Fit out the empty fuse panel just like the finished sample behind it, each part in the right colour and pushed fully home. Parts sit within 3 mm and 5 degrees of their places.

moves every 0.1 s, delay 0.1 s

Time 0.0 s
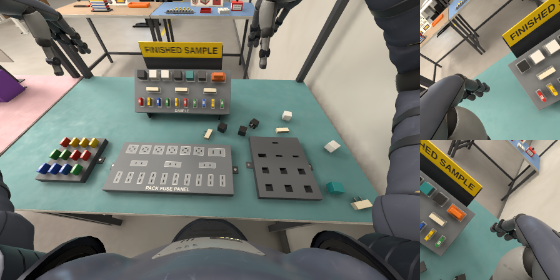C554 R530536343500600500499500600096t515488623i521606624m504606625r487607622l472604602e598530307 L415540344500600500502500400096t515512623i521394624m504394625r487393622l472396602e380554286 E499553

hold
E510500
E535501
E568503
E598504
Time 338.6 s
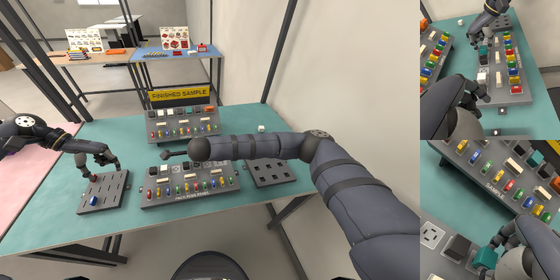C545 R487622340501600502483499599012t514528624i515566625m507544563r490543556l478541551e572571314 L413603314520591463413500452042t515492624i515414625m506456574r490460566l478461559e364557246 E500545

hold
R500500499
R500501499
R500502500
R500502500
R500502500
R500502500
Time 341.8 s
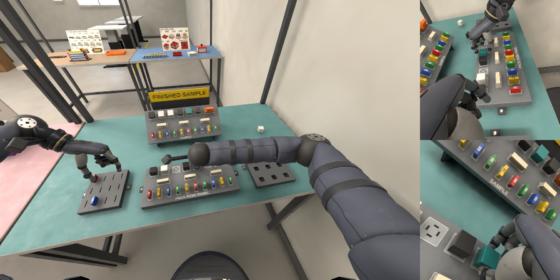C545 R486628341501600503484497599011t514529624i515565625m507545563r490543556l478541551e571574315 L413603315520591463413500452042t515492624i515414625m506456574r490460566l478461559e363557248 E500545

R500516500
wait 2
R501513500
R501509500
R500506500
R500503500
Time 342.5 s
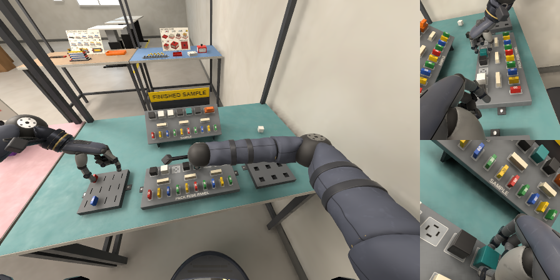C545 R486628341501600502483498599011t514529624i515565625m507545563r490543556l478541551e572574314 L413603315520591463413500452042t515492624i515414625m506456574r490460566l478461559e364557247 E500545

R500500500
R500498500
R500497499
hold
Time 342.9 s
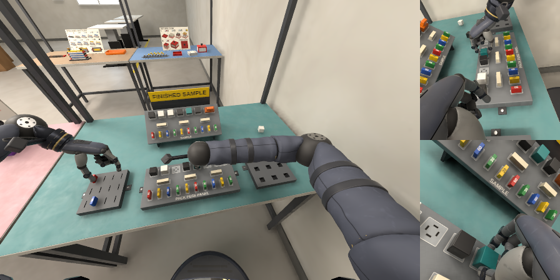C545 R487627340501600501483499599012t514528624i515565625m507545563r490543556l478541551e572573314 L413603314520591463413500452042t515492624i515414625m506456574r490460566l478461559e364557246 E500545

hold
hold
R500499500t502516495i503485495
R500500500t500499500i500499500
Rt500499500i500501500
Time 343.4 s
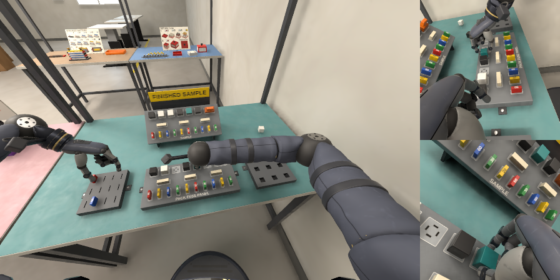C545 R487627340501600501483499599012t514528624i515565625m507545563r490543556l478541551e572573314 L413603314520591463413500452042t515492624i515414625m506456574r490460566l478461559e364557246 E500545

Rt500498500i500503500
Rt500497500i500503500
Rt500492500i500508500m500499503r500499502l500499502
Rt501493500i500506500m500498506r500497503l500499504
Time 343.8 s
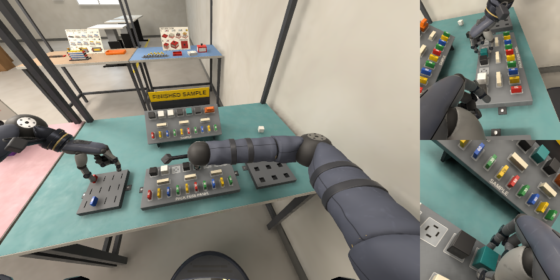C545 R487627340501600501483499599019t514523624i515570625m507545564r490542556l478541552e572573314 L413604314520591463413500452042t515492624i515414625m506456574r490460566l478461559e364557246 E500545

Rm500498507r500498506l500499503
R500499500t501499500m499499507r500499504l501499505
R500493500m499500505
R502484501r500500502l501499504
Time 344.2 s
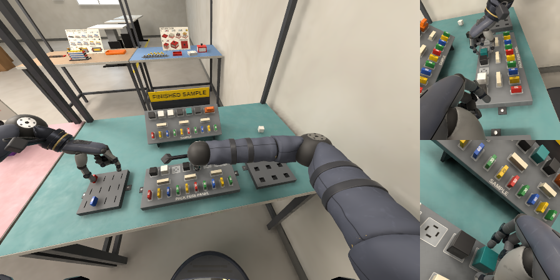C545 R487626340501600501483499599025t515519624i515574625m506543572r490540562l479540557e572573314 L413604314520591463413500452042t515492624i515414625m506456574r490460566l478461559e364557246 E500545

R509477507500501500500r500500502l500500502
R517475514499502501500m500500501r500500502e515483501
R524480519499504501500r500500502l500500501
R528486522499505501500r500500502
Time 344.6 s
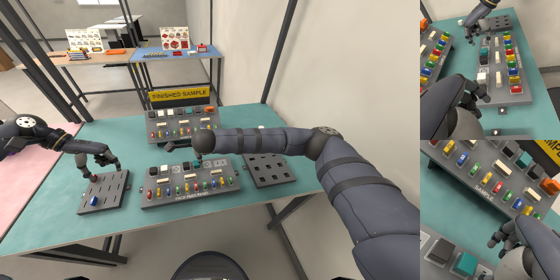C545 R493615346500600501487499599025t515519624i515575625m506543574r490540564l479539559e578566314 L413603314520591463413500452042t515492624i515414625m506456574r490460566l478461559e364557246 E500545

R531493523499505500500
R533499522500506500500
R534502523500507500500
R533502523500507500500e519497493
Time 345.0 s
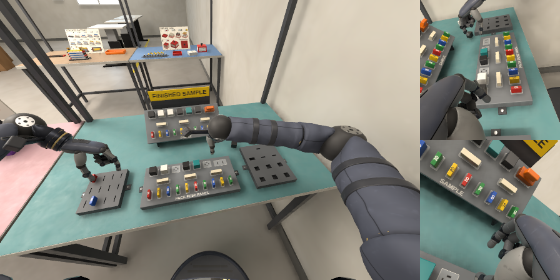C545 R507614356500600500496500600025t515519624i515575625m506543574r490540566l479539560e588565311 L413603314520591463413500452042t515492624i515414625m506456574r490460566l478461559e364557246 E500545

R533502523500507500500e517496493
R533502523500508500500e516498493
R533502523500508500500e514499493
R533502523501507500500e513499494
